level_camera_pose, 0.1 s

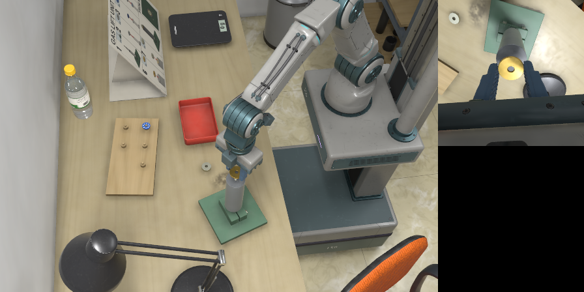R 67 1095 649, -1 100 1, 73 1 -69, 34. Camera 1341, 2 83 55, 100 -2 0
R517774412499600501573501431034

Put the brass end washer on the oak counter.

R517773412499600501573501431000
